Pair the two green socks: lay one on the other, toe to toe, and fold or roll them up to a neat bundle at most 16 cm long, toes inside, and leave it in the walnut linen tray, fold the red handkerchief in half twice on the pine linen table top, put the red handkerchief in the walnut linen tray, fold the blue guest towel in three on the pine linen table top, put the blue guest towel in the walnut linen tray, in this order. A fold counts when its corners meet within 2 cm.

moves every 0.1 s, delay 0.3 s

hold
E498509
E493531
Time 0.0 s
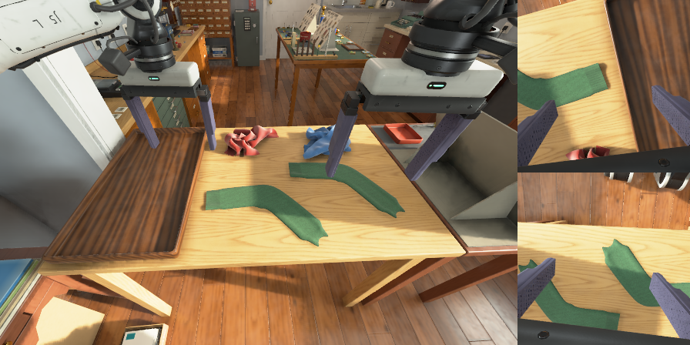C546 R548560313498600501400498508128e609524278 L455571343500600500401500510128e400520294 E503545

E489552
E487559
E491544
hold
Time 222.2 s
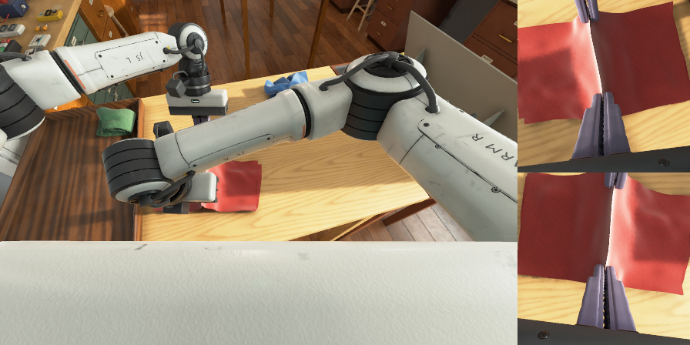C560 R464613295503596527600498496003e535543301 L464612329499593463400502506002e412544301 E500560

R500481501 L500482502
R500482501 L500482502
R500482502 L500482502
R500483503 L500483502500499500500
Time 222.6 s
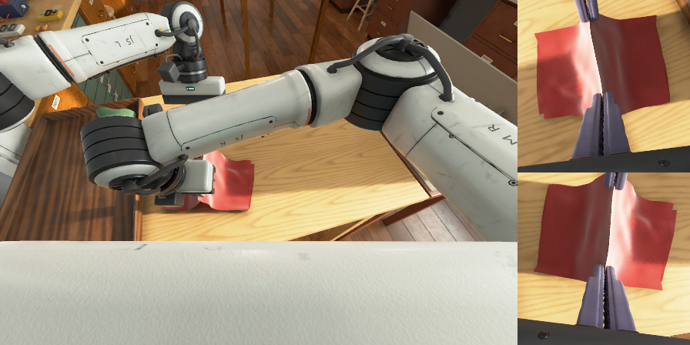C560 R464605295502596527600498498003e535539302 L463604329500593463400502505002e411540301 E500560

R500484504500499500500 L500484502
R501486504e501496501 L499484502e501485501
R502486504500498500500e502499500 L500485503500497500500e502481501
R502486505500496500500e506490502 L500485505500495500500e500489499
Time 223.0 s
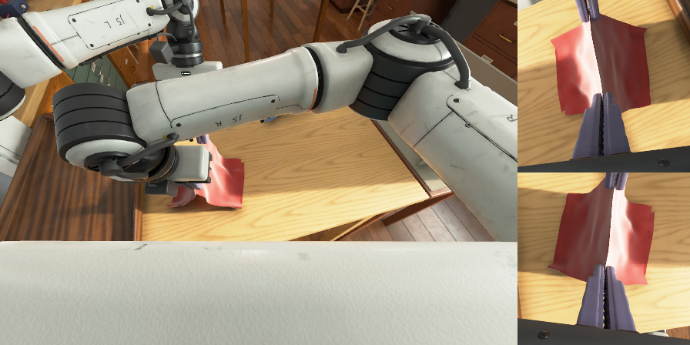C560 R464597296502596527600498498003e536535302 L463596330500593463400502504002e411537302 E500560

R503486507500495500500 L498485507500495500500
R504486508500495500500 L497485507499495500500
R505485508500495500500 L497485508500495500500e503489501
R505487507500494500500 L497488508500495501500
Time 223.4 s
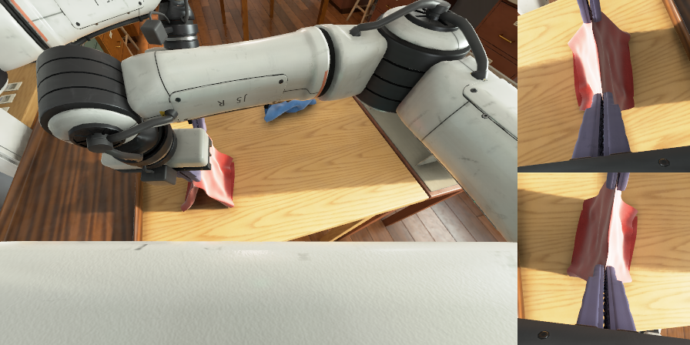C560 R465591298501596527600498502003e537532303 L463590332502593463400502500002e411531302 E500560

R504489507500494500500 L498489507500495500500e502487500
R502491506500495500500 L499492505500495500500
R501496503 L499496503
hold
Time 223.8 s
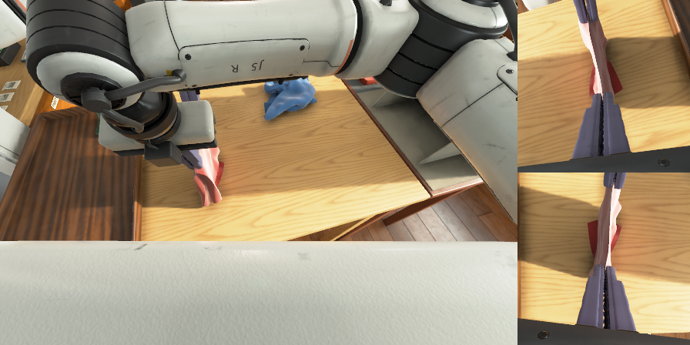C560 R467584302499596527599498511003e541528304 L462583335504593462400501492002e412527302 E500560

hold
hold
hold
hold
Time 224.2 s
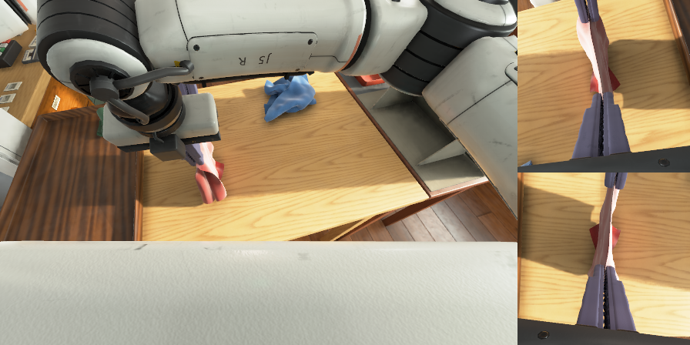C560 R468583303498596527599498514003e543528304 L462582336506593463401502488002e413525302 E500560

hold
hold
hold
hold
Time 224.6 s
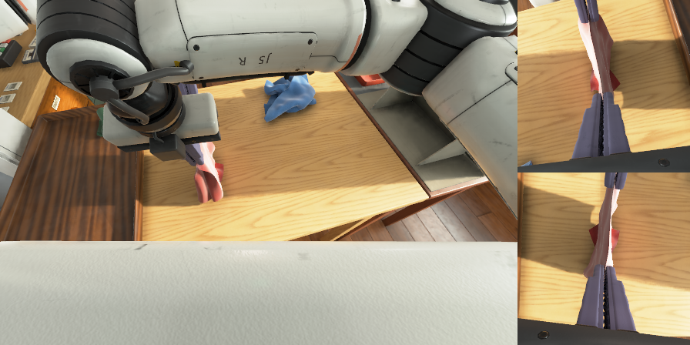C560 R468583303498596527599498514003e543528304 L462582336506593463401502489002e413525302 E500560

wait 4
R501498500497497499500 L500500499497497499500
R502495500495494498500 L499501499493494498500
R503494502494493498500 L498503500491493498500
R504494503494493499500 L497504500492493498500
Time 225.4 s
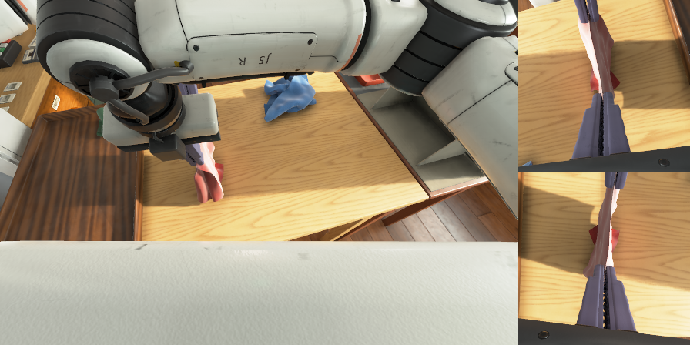C560 R468583303498596527599498514003e543528304 L462582336506593463401502489002e413525302 E500560

R504493502493493499500 L497503499492493498500
R505493502494493498500 L497503500492493498500
R506492503494493498500 L498503500492493498500
R506492504494493498500e504493500 L498503499492493498500
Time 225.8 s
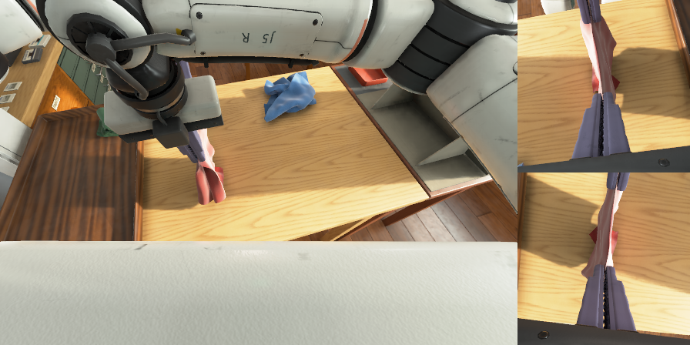C560 R469581304498598519597498524003e545527304 L461583336512588453402503479002e415528303 E500560

R506493504494493497500e502488499 L500503499493492496500
R507494504495492496500 L501502499493491495500
R508493504495491496500e499488498 L501502498493491495500
R508492504495491496500e499484497 L502503498493491495500
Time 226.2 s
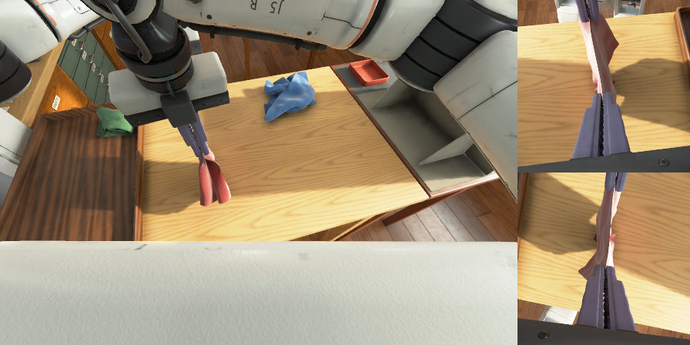C560 R472577305499600509594498534003e547526304 L460584336521581444405502468002e418532304 E500560

R508492505495491496500 L502502498493491495500
R509493505495491495500e497489498 L502502498493491495500
R510494505495491495500e497485497 L502502498493491495500
R510494506495491496500e497484496 L502503498494491495500
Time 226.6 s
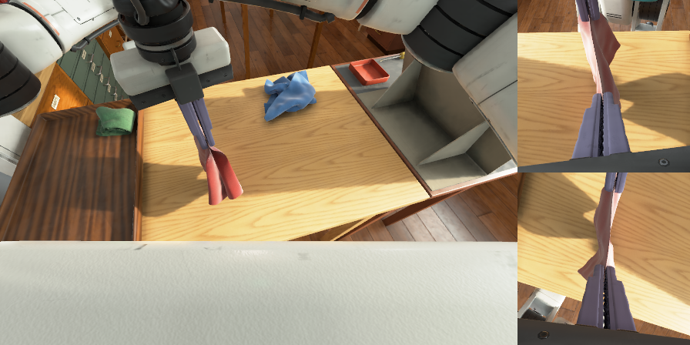C560 R476573308504600501589496546003e547520303 L460585336534572440411505455002e417536303 E500560

R510495507496490496500e495486495 L503503499495490494500
R510494508497489495500e493485494 L504503500496489494500
R510495509497489494500e491487494 L505504500496489494500
R510495509497489494500 L506504500496489493500
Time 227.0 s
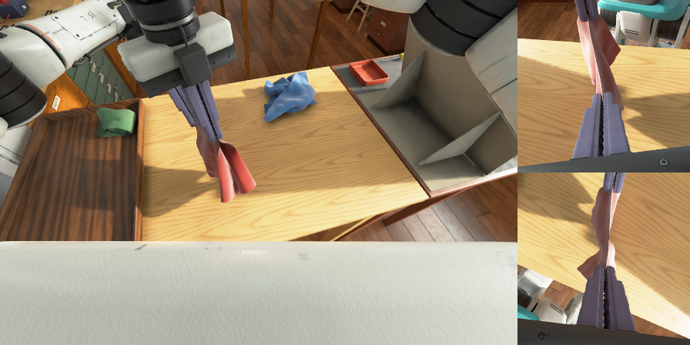C560 R480571311511599495581494558003e545515302 L461586335548563438418507443002e414540302 E500560

R511495510498489494500e491492496 L507504500497488493500
R511496510498489494500e491490495 L508504500497488494500
R512496510498489494500 L508503499497489494500
R512497511498489494500e492494495 L508504499497489494500
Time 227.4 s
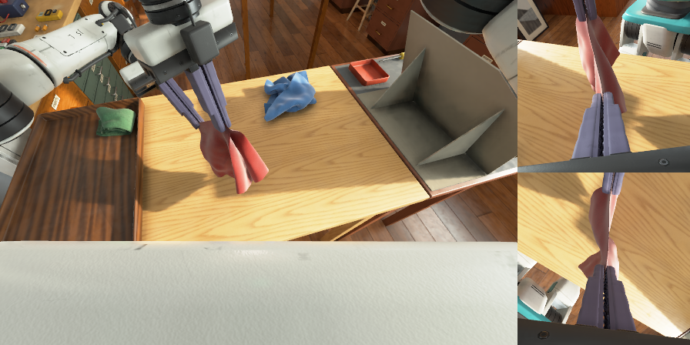C560 R484568315519598492570492571003e542510300 L463587334563553443429510430002e407545299 E500560

R512498511499488495500e494491494 L509505500498488494500
R511497511500488496500 L509504500499488495500e478507483
R512497511500488496500 L510504500500488496500
R512498512500488496500 L510504500500488496500
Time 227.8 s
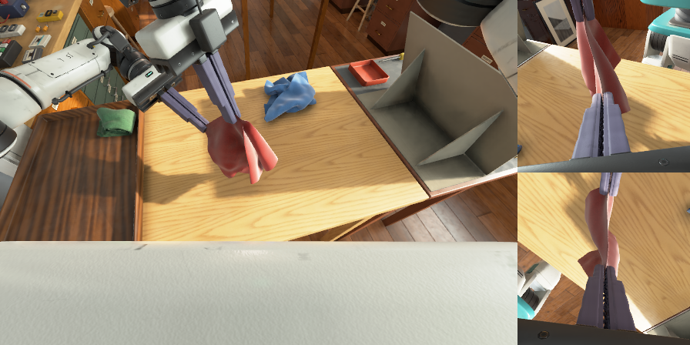C560 R489567320529596493556489582003e538507298 L466589334577544453443512419002e398550293 E500560

R512499512501488496500 L510504500500488496500
R511498511501488496500 L510504499501488496500
R511498510501488496500 L510504499501487496500
R510499509500488496500 L509504500500487496500
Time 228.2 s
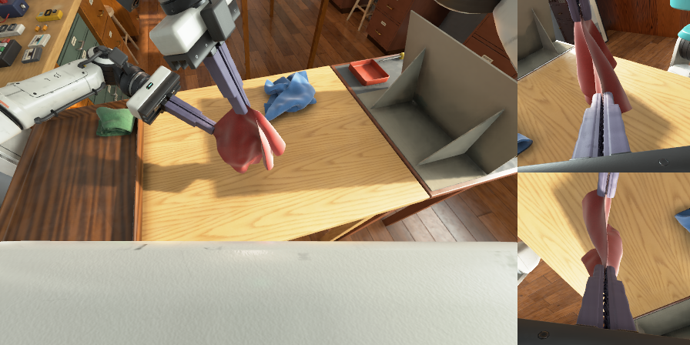C560 R494566325535594498539487591003e538505297 L471590334587537467459515410002e389553286 E500560

R509498509500488497500 L507504501500488496500
R507498507501489497500 L505503502500489497500
R504498504 L502503501500493498500
R502498501500498498500
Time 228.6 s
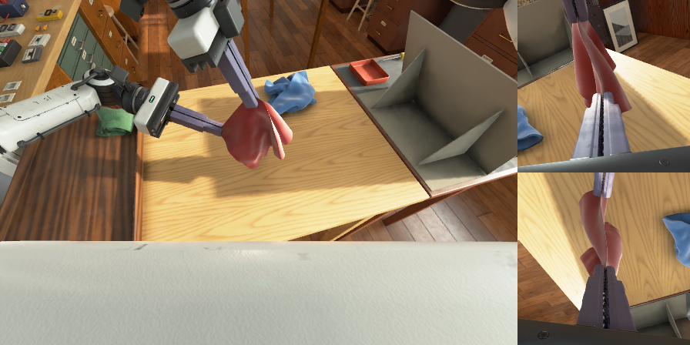C560 R498566330539592506521485597003e539504298 L475591333594531484478517404002e382556278 E500560

hold
hold
hold
hold
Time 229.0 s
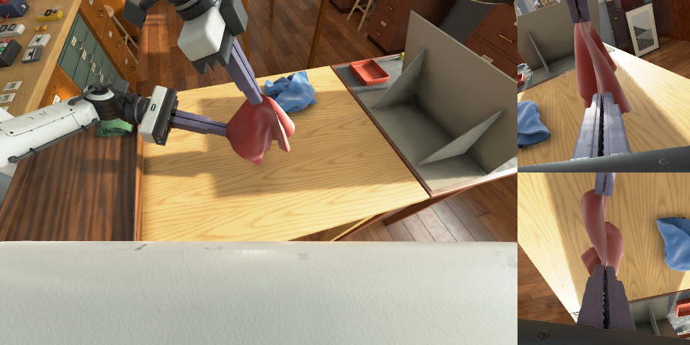C560 R500565332541591510510484598003e540504298 L477591333596526494489517402002e379558274 E500560

hold
hold
hold
hold
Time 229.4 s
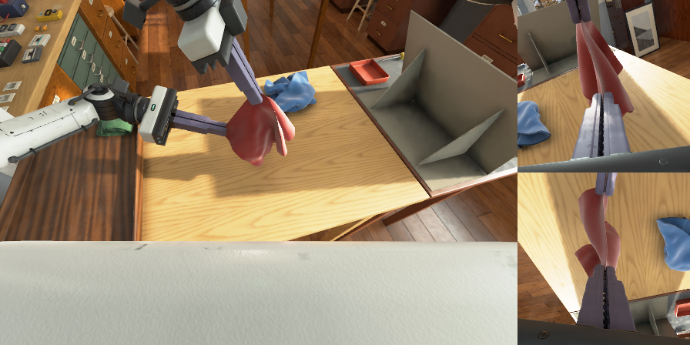C560 R500565332541591510510484598003e540504297 L477591333596526494489517402002e379558274 E500560

hold
hold
hold
hold
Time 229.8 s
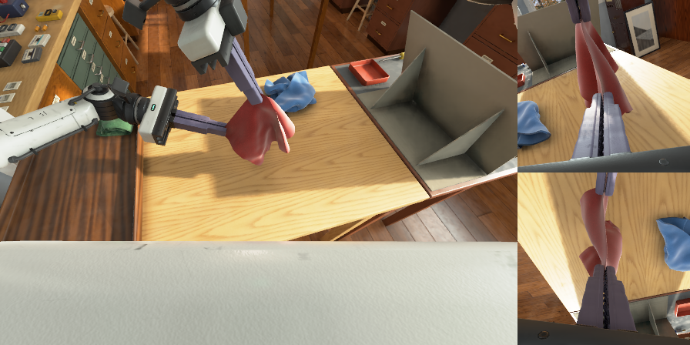C560 R500565332541591510510484598003e540504297 L477591333596526494489517402002e379558274 E500560

hold
hold
hold
hold
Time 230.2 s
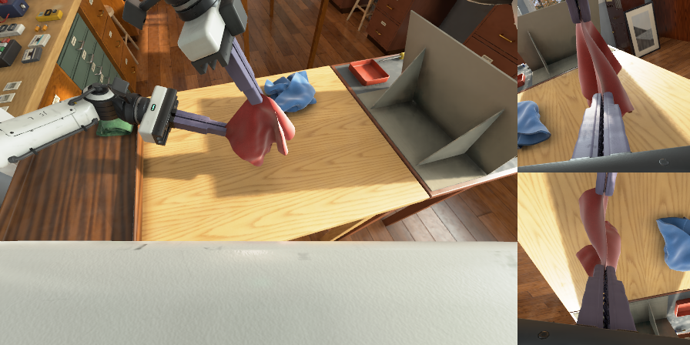C560 R500565332541591510510484598003e540504297 L477591333596526494489517402002e379558274 E500560

hold
R500499501 L498502500501500502500
R498499505501500502500 L495501504502499504500
R496500510502499504500 L491500508502498505500
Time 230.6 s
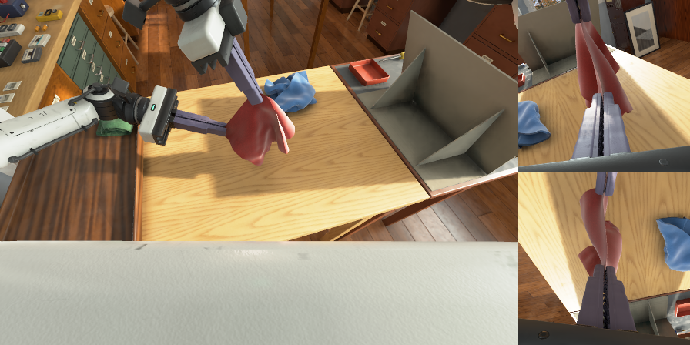C560 R500565332541591510510484598003e540504297 L477591333596526494489517402002e379558274 E500560

R495501512503498504500 L489499510502498506500
R494501513503497504500 L488499510503497507500
R493500512503498505500 L489498510503497507500
R493500512503498505500 L490498510503497506500
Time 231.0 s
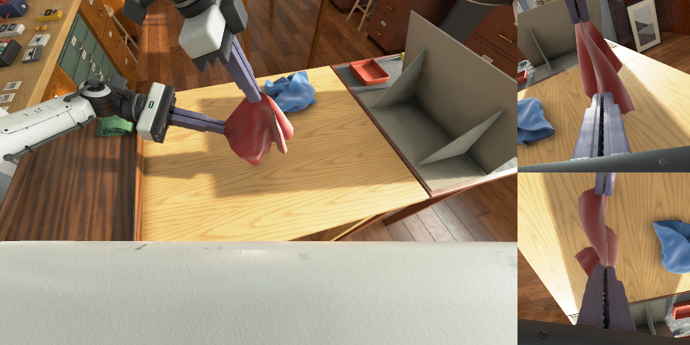C560 R499565334538592512509483598003e541504298 L475591335595530496490519402002e379556274 E500560

R493501512502498505500 L489498510502498506500
R493501512502498505500 L488498510502498506500
R493500512503497505500 L488498511502497506500e498488501
R494500513503497505500 L489497512503497506500
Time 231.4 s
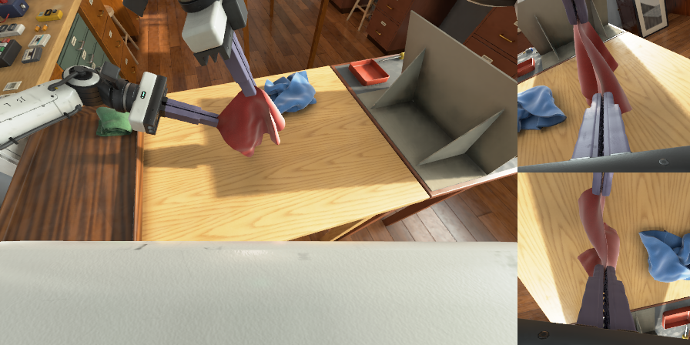C560 R496566339532593517507480598003e542504298 L471589340592538501492522403002e377552273 E500560

R494500513502498505500 L489497512503497506500
R494501513502498505500 L489498511502497506500
R494501513503498504500 L488498511502497506500
R495501512503498504500 L488498510502498506500
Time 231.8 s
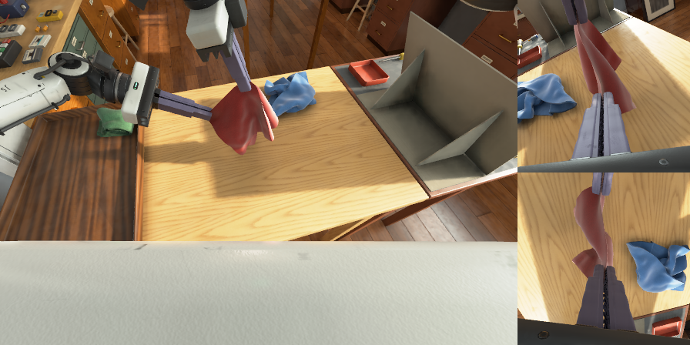C560 R494567344524595521504477597003e543505299 L467589344589545506494524403002e377549274 E500560

R497500507 L492499506
L496501502501499502500
hold
hold
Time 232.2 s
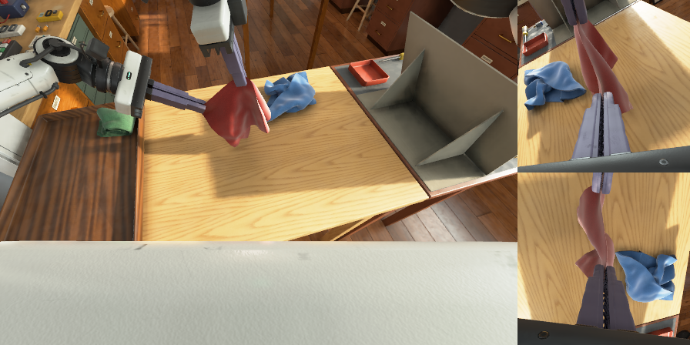C560 R491568349517595525502474597003e544507300 L462587349585552511496527404002e376546274 E500560

hold
R501499501
hold
hold
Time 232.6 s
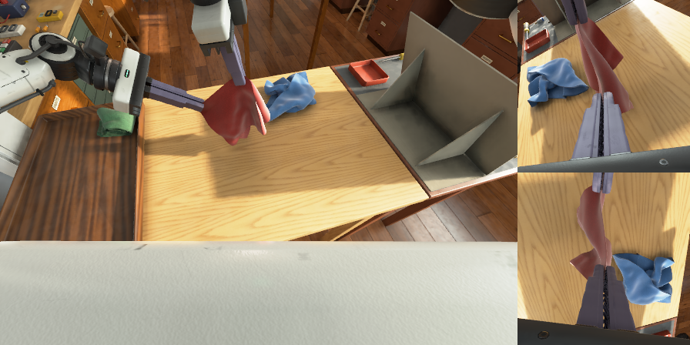C560 R491568350516595525502474597003e545507300 L462587350584553512497528404002e376545274 E500560

hold
hold
hold
hold
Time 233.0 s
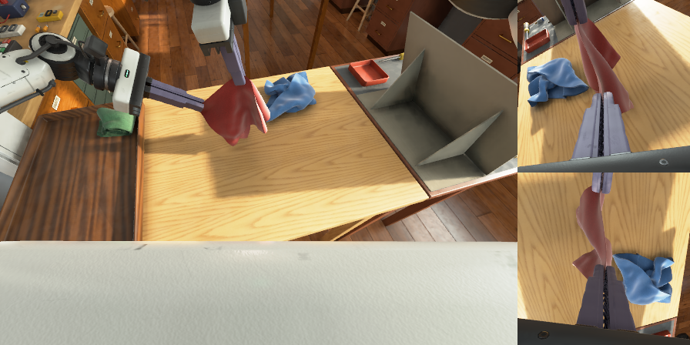C560 R491568350516595525502474597003e544507300 L462587350584553512497528404002e376545274 E500560

hold
hold
hold
hold
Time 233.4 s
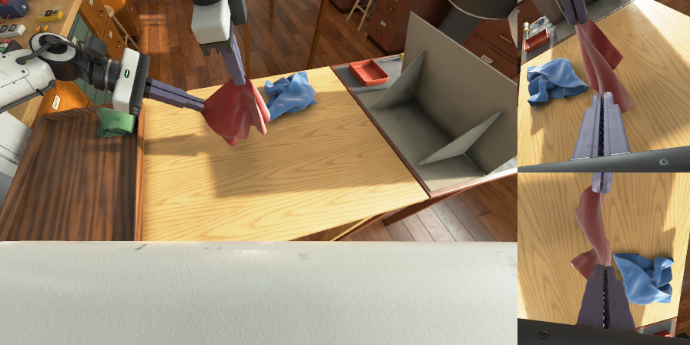C560 R491568350516595525502474597003e544507300 L462587350584553512497528404002e376545274 E500560

hold
hold
hold
hold
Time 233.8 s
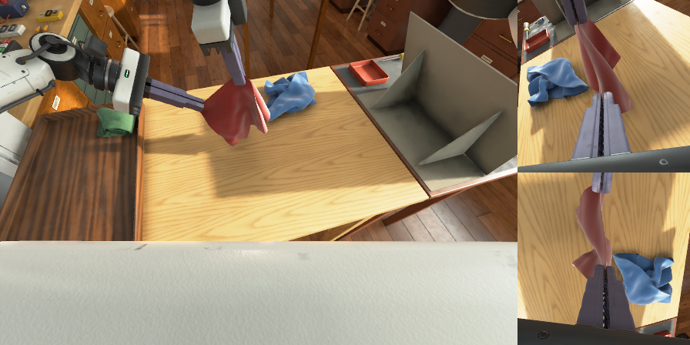C560 R491568350516595525502474597003e544507300 L462587350584553512497528404002e376545274 E500560

hold
hold
R501499493499501500500 L500501493499501500500
R501499484498501499500 L501501485498501499500
R502499478498501498500 L501501477497500498500
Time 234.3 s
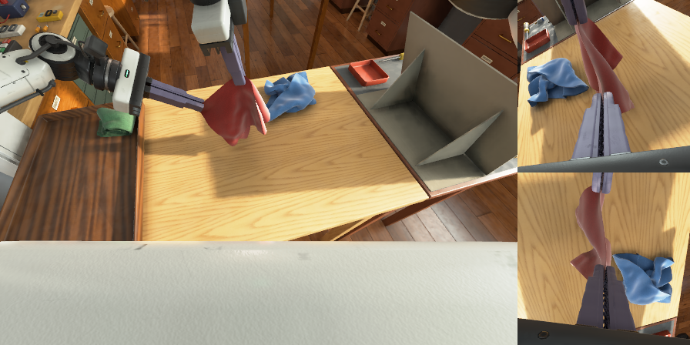C560 R491568350516595525502474597003e544507300 L462587350584553512497528404002e376545274 E500560

R501499474498501498500 L501501473497500498500
R501499471497501499500 L501501470497501498500
R501499469497500499500 L501501469497501499500
R501499466497500499500 L501502466497501499500
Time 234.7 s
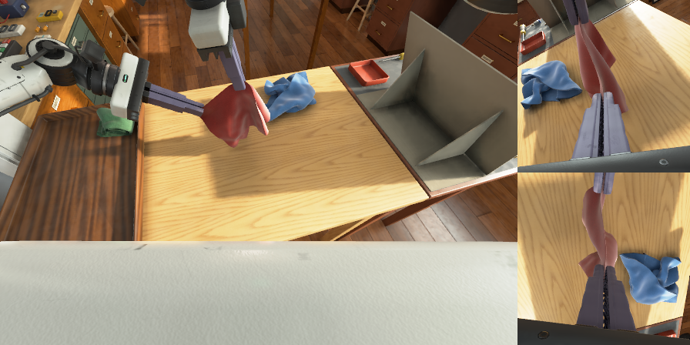C560 R491568344517596523502476597003e546506299 L462587344585552511497525403002e374545271 E500560

R501499465497501498500 L500502464497501498500
R501498465496501498500 L501501464497501498500
R501498465496501498500 L502501464497501498500
R502498466497501498500 L502502466
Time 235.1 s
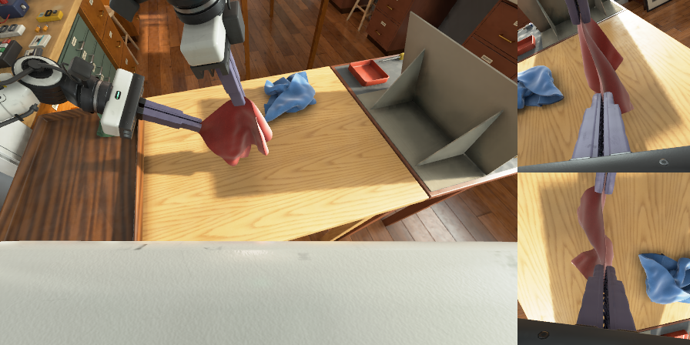C560 R491568332518596520501479598003e549503299 L462587331586550508497521402002e369544262 E500560

R501498467497501499500e500492496 L502502468498501499500
R501498470497501499500 L501502470497501498500
R501499473497501498500 L501502473497501498500
R501499476497501498500 L500503477497501499500
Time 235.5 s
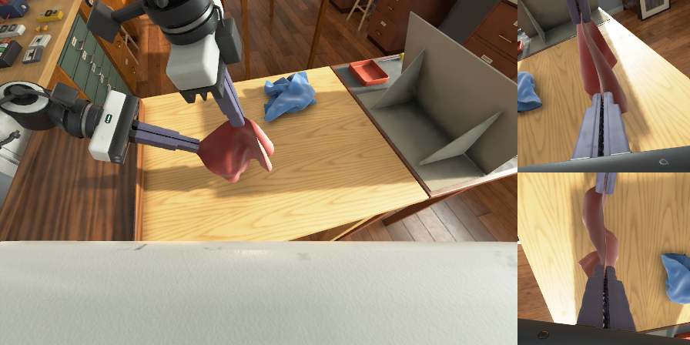C560 R491568317521597516502483599003e550501298 L463588316588548506497518402002e364542252 E500560

R500499480497501498500 L500502481497501499500
R500499485497501499500 L500502486497500498500
R501499490497500499500 L500503491497500499500
R501501497497500499500 L500505498
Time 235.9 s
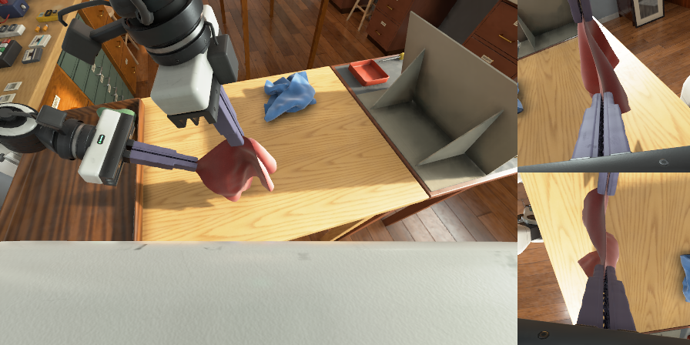C560 R491567306522597512502487599003e549499297 L464588305589546504497514401002e362540245 E500560

R501504503 L501508504498501500500
R502507508498501499500 L501511510498500500500
R503510512498501499500 L501513513498500501500
R503512514 L501514515498500501500e505506517
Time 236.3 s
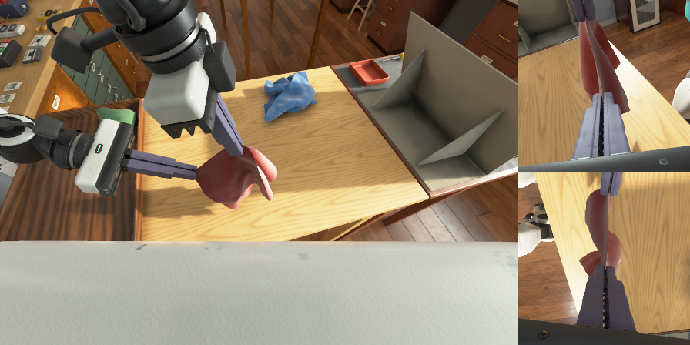C560 R491567302523597508502491600003e549499297 L464589302590544502497511401002e362540243 E500560

R502512515499500500500 L501514516
R503511515498500501500 L501513516498500502500
R504511515498500501500 L502513514498500503500
R505512516498500501500 L503512515498499503500
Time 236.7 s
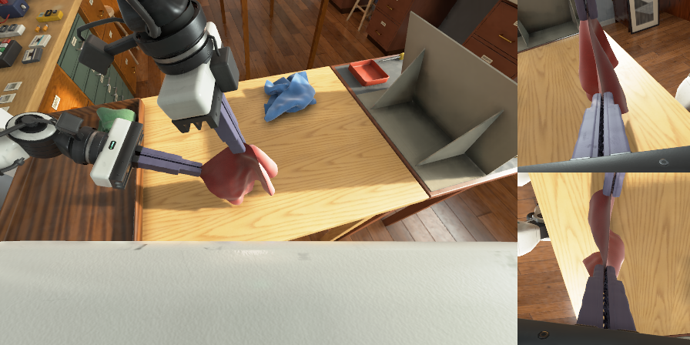C560 R492572307524597506502493600003e549503299 L465594307590543500496508400002e364543249 E500560

R507513517498501501500 L503512515498499503500
R507512516497501502500 L503511515498500503500
R507511515 L503510514498500503500
R506510513498500501500 L503509513497500503500
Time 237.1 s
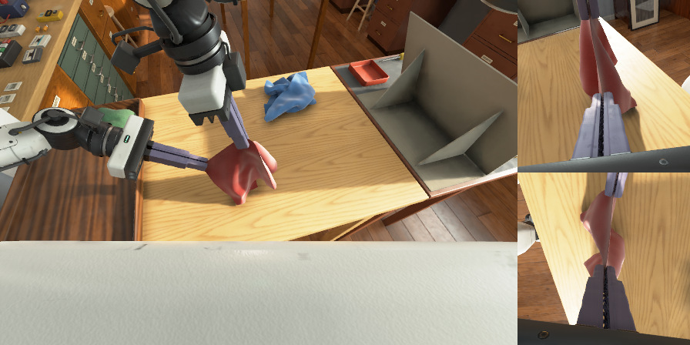C560 R493577313523597503502496600003e550507301 L466599313589545499496505400002e367547256 E500560

R505508510498500501500 L502508510498500503500
R503504505
hold
L499501500
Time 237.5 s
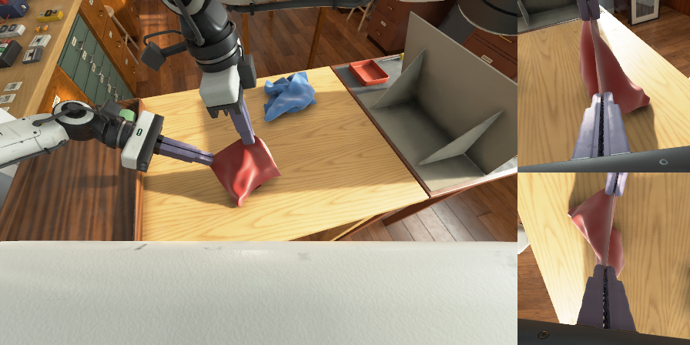C560 R496582320520598499502500600003e553511302 L468603320587548497496501400002e370549263 E500560

hold
hold
hold
hold
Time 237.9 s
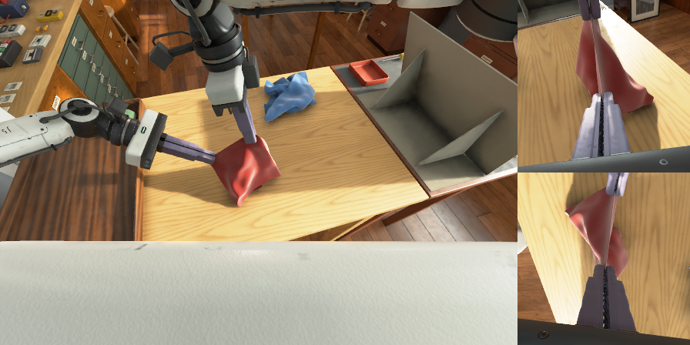C560 R497584321519598499502501600003e554512303 L469604321587549497496501400002e371550264 E500560

hold
R501499501 L499501501500500501500
R502501505499501502500 L500500505500500504500
R505503511499501505500 L500499511500500507500
R507504515500500506500 L501498516500500509500
R508504518500500505500 L502498518500500509500e509490519
R508505518500501505500 L502499519500500508500
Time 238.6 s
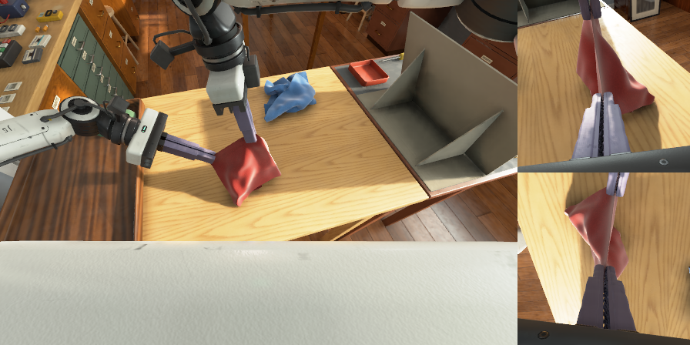C560 R497584322518598498503501600003e555513303 L469604322586551497496501400002e371549265 E500560

R509506519500501505500 L502499519500500508500
R510506520500500505500 L503500519500501508500
R511507520500500504500 L505502519499501508500
R511508520500501504500 L506503520499500507500
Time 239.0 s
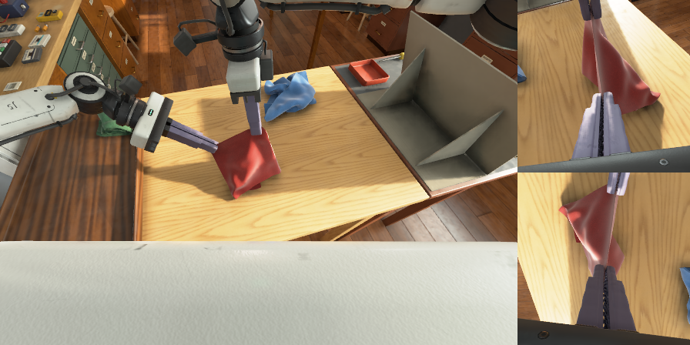C560 R501586329510599498503502600003e561515303 L470602329579561497496500400002e375545272 E500560

R512508520499501504500 L506502521500500507500
R511507520499501504500 L506501520500500507500
R510507519500501504500 L506501518500500507500
R508506515500500504500 L504501515500500507500
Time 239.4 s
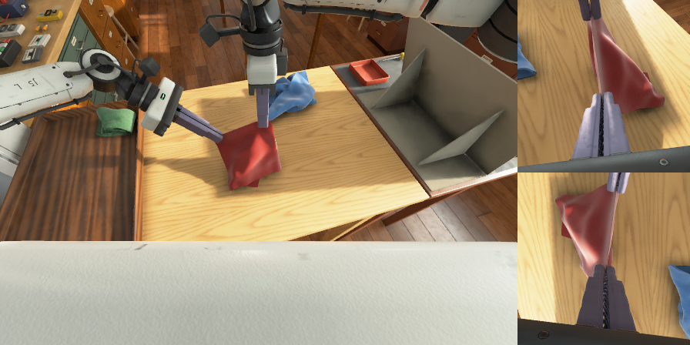C560 R505589338503600498503502600003e566519304 L473602338573569495495499400002e382543281 E500560

R506505511500500504500 L503501512499500507500
R504502507 L501501507
R502501503500501501500 L500500502500500502500
R501500500
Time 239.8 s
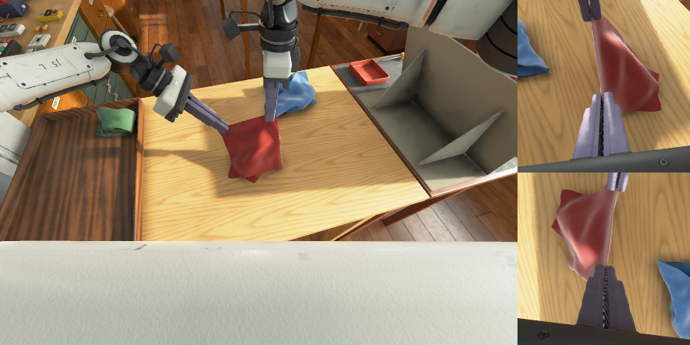C560 R509592346496600497503503600003e569523304 L476602346566575495495498400002e389541289 E500560

hold
L499501500
R501501501 L499502500500500501500
R503507505500500502500 L500505503500501504500
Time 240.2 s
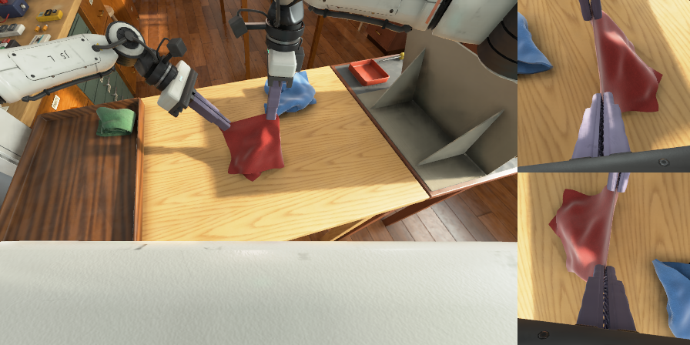C560 R510593347493600497503503600003e571524304 L476602348563577495495497400002e392540291 E500560

R505513509500500504500 L501508508501501507500
R507518513500501505500 L503510513501500508500
R508521515501501505500 L504512515501500509500
R507523514501501505500 L504513514501500509500e522494513
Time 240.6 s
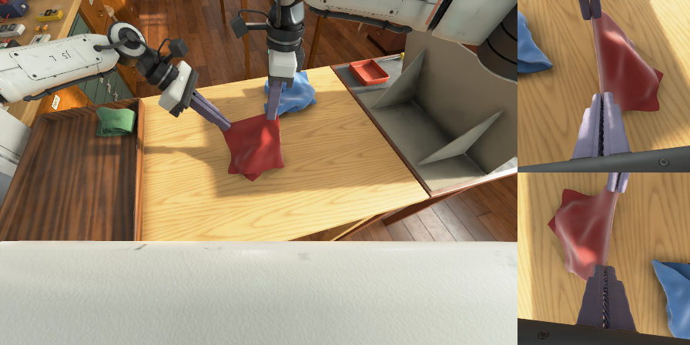C560 R510594348492600497502503600003e571525304 L477603348562579495495497400002e393540292 E500560

R507524512501501505500 L503514512501500508500
R505524510501501505500 L503515510501500507500
R504525509502501504500 L502517508502501507500
R503525508502500503500 L502518507502501506500
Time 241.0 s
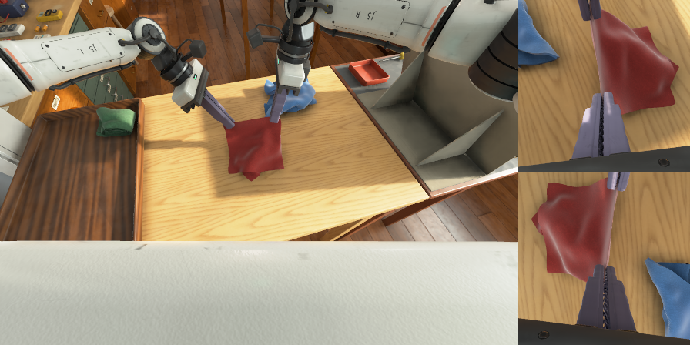C560 R513603354484599498503502600003e574531304 L479608354552585496495498400002e401539297 E500560

R503525506502500503500 L501518505502500506500
R502521505501501504500 L501516504502500506500
R502517504501501504500 L500512504502500505500
R502510503 L500507502501500503500
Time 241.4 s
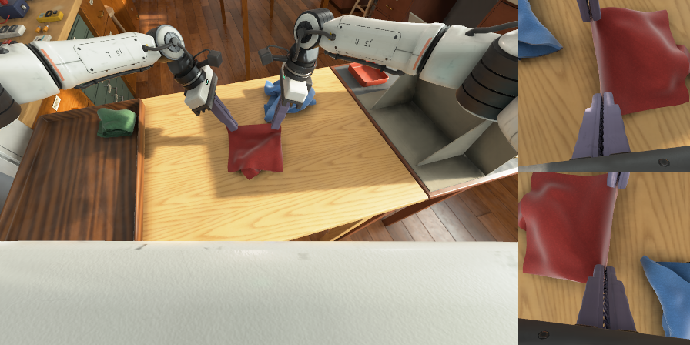C560 R515614358478598500503500600003e576538303 L480615358544590497494500400002e408540300 E500560

hold
L499500500500500501500
hold
R501502500500500500515 L500500499500500500514
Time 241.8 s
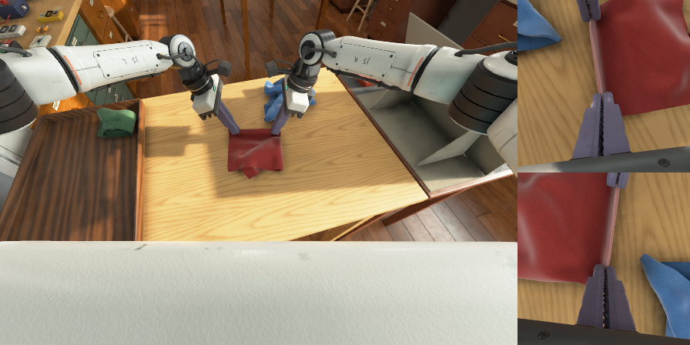C560 R515622359473596502503499600003e577543303 L481621359538592500494502400002e412541301 E500560

R501501500500500500509 L500500499500500500510
hold
hold
R499501499500501500505 L501500499499500500511
